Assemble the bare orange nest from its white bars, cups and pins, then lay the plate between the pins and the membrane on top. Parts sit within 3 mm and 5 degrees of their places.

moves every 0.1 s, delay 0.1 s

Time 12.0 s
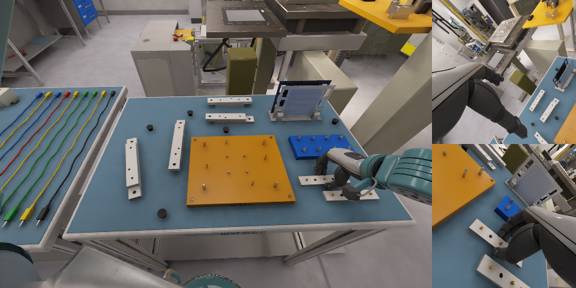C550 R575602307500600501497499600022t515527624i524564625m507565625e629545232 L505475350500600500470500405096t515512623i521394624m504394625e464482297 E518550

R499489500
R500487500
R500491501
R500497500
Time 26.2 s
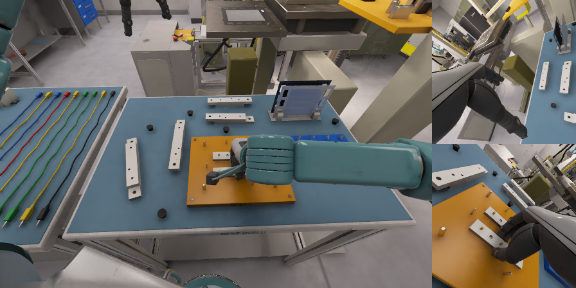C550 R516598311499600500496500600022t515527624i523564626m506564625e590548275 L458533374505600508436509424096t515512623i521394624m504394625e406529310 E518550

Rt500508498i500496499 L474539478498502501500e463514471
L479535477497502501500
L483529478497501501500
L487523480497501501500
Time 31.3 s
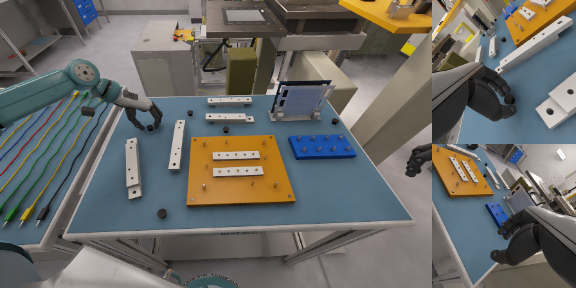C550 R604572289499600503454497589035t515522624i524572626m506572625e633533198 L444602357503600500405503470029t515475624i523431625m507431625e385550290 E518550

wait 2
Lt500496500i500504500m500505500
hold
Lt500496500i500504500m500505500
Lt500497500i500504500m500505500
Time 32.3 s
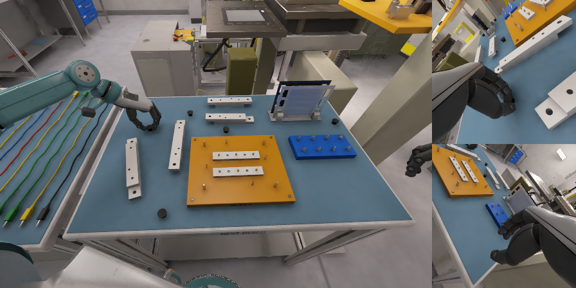C550 R604572289499600503454497589035t515522624i524572626m506572625e633533198 L444602357503600500405503470018t515471624i524439625m506438626e385550290 E518550

L499498501t501497500i500500499m500502500
L500494501t501495499i500499499m500503499
L501489500
L500485500t500496499i500501500m500503499
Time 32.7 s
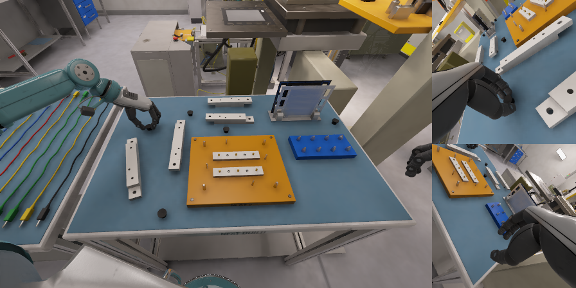C550 R604572289499600503454497589035t515522624i524572626m506572625e633533198 L443601357503600500405503470017t515471624i524440625m506438625e385550290 E518550

L499487500i500502500
hold
L500499500
hold
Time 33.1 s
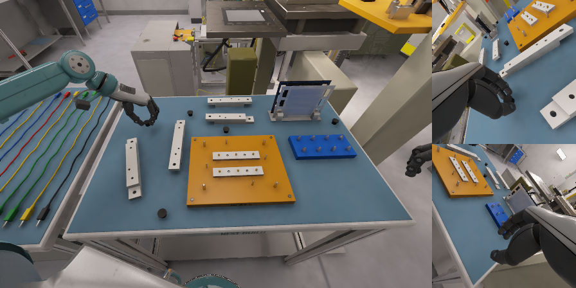C550 R604572289499600503454497589035t515522624i524572626m506572625e633533198 L443596357503600500405503471016t516470624i524440625m507439625e385548290 E518550

hold
L511492493501500500500
L524484486501501500500
L539482478501502501500e501495503
L551486472501502501500e505497508
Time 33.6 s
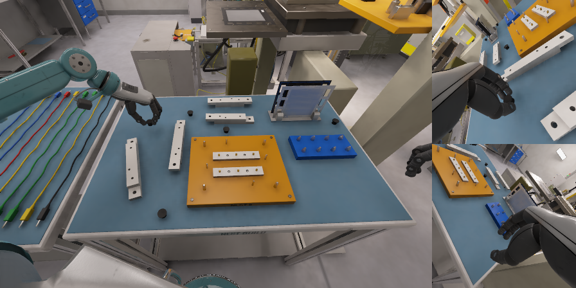C550 R604572289499600503454497589035t515522624i524572626m506572625e633533198 L450592353503600501404503471016t515470624i524440625m507439625e385547290 E518550

L557489468501502500500
L558491467501503500500t499496499
L558494467501503500500
L557497467502502500500
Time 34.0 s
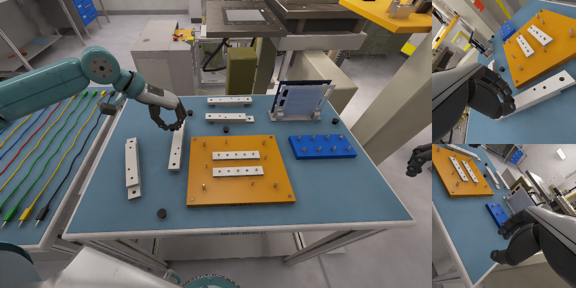C550 R604572289499600503454497589035t515522624i524572626m506572625e633533198 L471587341502600503403503474016t515470624i524440625m507439625e389548295 E518550

L558501467502502499500
L556505468501502499500
L544511476501502500500
L528515485501502500500
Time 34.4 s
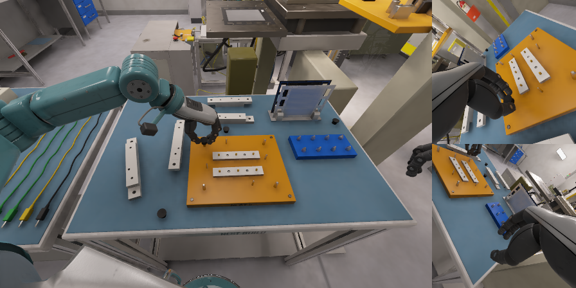C550 R604572289499600503454497589035t515522624i524572626m506572625e633533198 L496587327502600506403503477016t515470624i524440625m507439625e403554304 E518550

L513511492
hold
hold
hold
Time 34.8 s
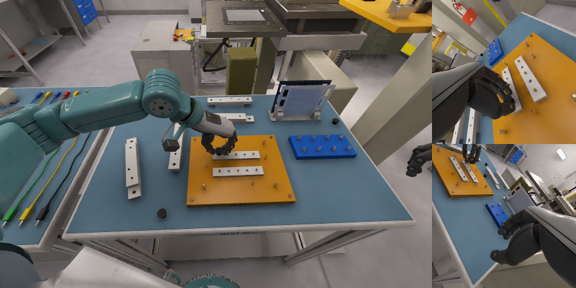C550 R604572289499600503454497589035t515522624i524572626m506572625e633533198 L503592323502600506402503479016t515470624i524440625m507439625e409558307 E518550

L500503500501500499500
L500505500502500499500
L500506500
L500506499
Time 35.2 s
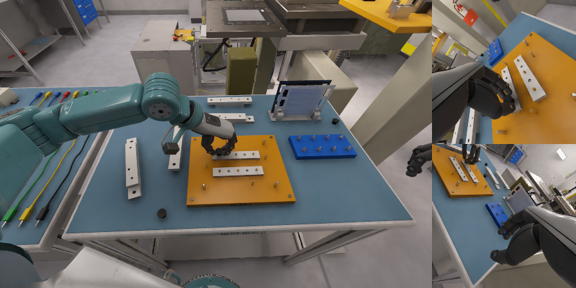C550 R604572289499600503454497589035t515522624i524572626m506572625e633533198 L504593323503600508402505479016t515470624i524440625m507439625e408559306 E518550

L500505500
L500503500
hold
L500502500
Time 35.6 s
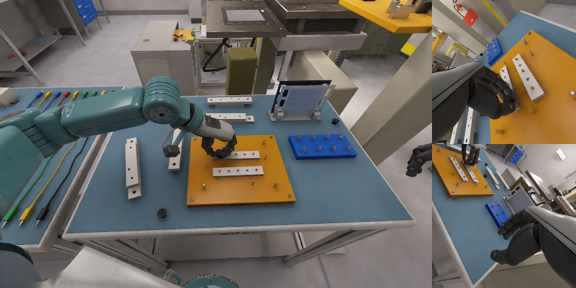C550 R604572289499600503454497589035t515522624i524572626m506572625e633533198 L504594323503600508402505479016t515470624i524441625m507439625e408560306 E518550

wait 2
L500501500t501497500
L499500500t500499500m500501500
Lt500501500i500499500m500499500
Lt500501500i500498500m500499500
Lt500502500i500498500m500498500
L501499500t500503500i500497500m500497500
L501495501t500504500i500494500m500494500
L499490503t500502500i500493500
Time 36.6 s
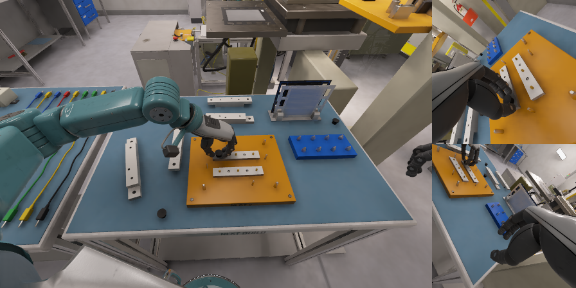C550 R604572289499600503454497589035t515522624i524572626m506572625e633533198 L503594323503600508402505479021t515473624i524438625m507436625e408560306 E518550

L492482515499502500500m500497500
L485477530498504500500
L478482546498504500500
L472492557498505500500
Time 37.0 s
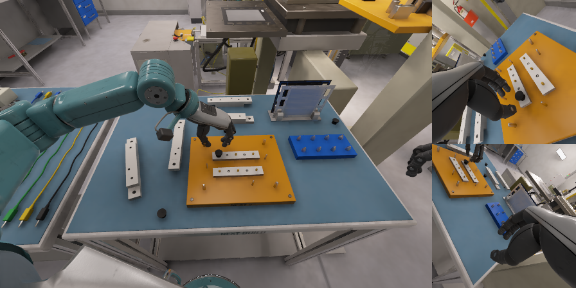C550 R604572289499600503454497589035t515522624i524572626m506572625e633533198 L500587330503600507402504482029t514475624i524432625m507431625e407555307 E518550

L469499563498505500500
L469503564498505500500
L470508562498505500500
L471513558499505501500
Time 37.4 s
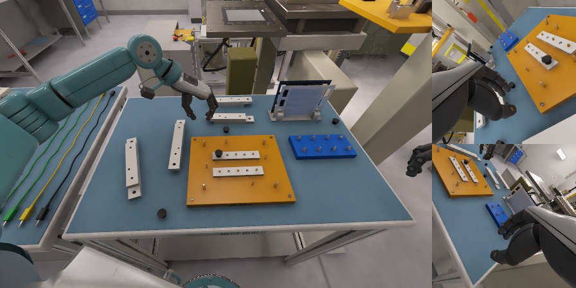C550 R604572289499600503454497589035t515522624i524572626m506572625e633533198 L486586358504600502401504490029t514475624i524431625m507431625e411553310 E518550

L477519546499504501500
L483523532500503501500
L491517517500502501500
hold
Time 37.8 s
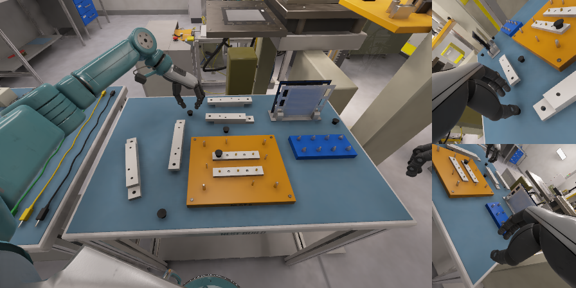C550 R604572289499600503454497589035t515522624i524572626m506572625e633533198 L477594375504600499400504496029t514475624i524431625m507431625e422552314 E518550

L500501501501500501500
L499500500
L499501500
L499508501
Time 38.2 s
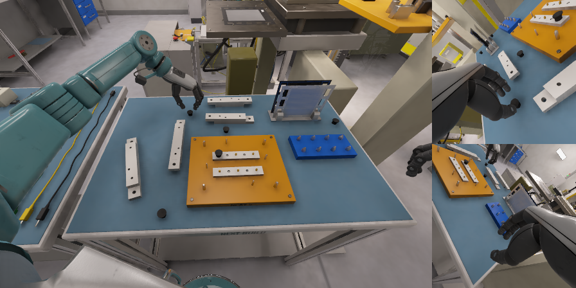C550 R604572289499600503454497589035t515522624i524572626m506572625e633533198 L477595376504600500400504496029t514475624i524431625m507431625e422552314 E518550

L499515502
L499516502501499501500
L499513501e499502499
L499507500500500500500
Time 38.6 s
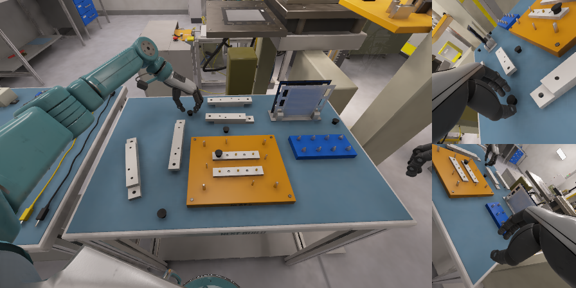C550 R604572289499600503454497589035t515522624i524572626m506572625e633533198 L476600377503600501400503496029t514475624i524431625m507431625e423554314 E518550

hold
hold
hold
Lt501495500i500504500m500505500
hold
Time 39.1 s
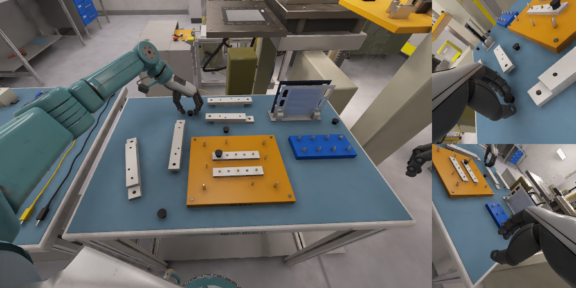C550 R604572289499600503454497589035t515522624i524572626m506572625e633533198 L476602377503600500400503496028t515475624i524431625m507431625e423554314 E518550

Lt500495500i500504500m500505500
Lt500496500i500504500m500505500
Lt500496500i500504500m500505500
Lt500501500i500505500m500501500
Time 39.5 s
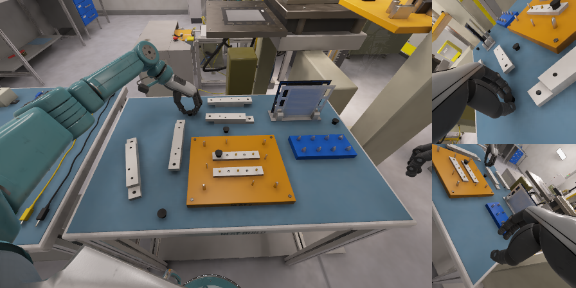C550 R604572289499600503454497589035t515522624i524572626m506572625e633533198 L476602377503600500400503496018t515470624i524436625m507437625e423554314 E518550

Lt500497499i499501500m500501499
L500500501t501495498m500502498
L500498501m500503499
L500494500t500495499i500502499
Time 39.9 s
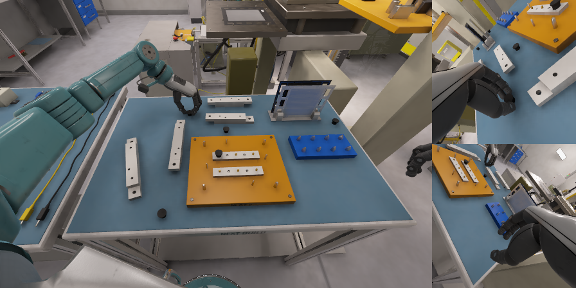C550 R604572289499600503454497589035t515522624i524572626m506572625e633533198 L476602377503600500400503496016t515469624i524437626m507438625e423554314 E518550

L500490500
L500487500
L500488500
L500493500
